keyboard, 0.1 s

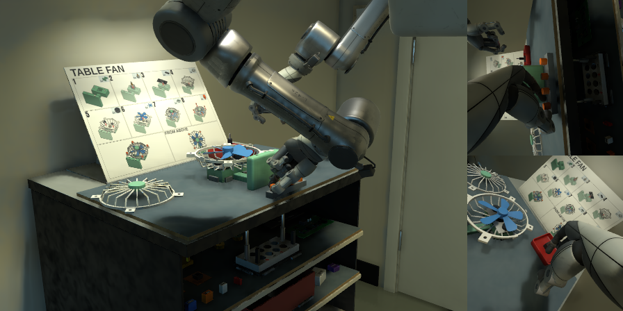R 97 233 1243, -1 100 0, -98 -1 22, 22, tips 15 24 122, 17 78 123, 7 47 80, -11 44 71. L 72 319 970, -73 68 -5, 7 0 -100, 11, tips 16 -31 122, 18 -69 124, 7 -47 75, -11 -44 67. Camera 346, 0 25 97, 100 2 0

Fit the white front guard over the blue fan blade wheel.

L> a1 r6 s1 middle 0 -1 1
